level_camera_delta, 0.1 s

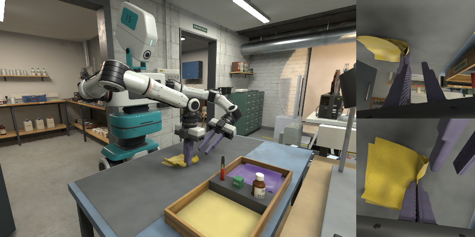R 39 344 702, -4 100 4, 72 5 -70, 2. L 113 294 723, -66 56 -50, 70 21 -68, 26. Base. Camera 364, 0 20 98, 100 1 0

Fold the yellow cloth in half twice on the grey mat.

R500500500500500500514 L500500500 B500500500
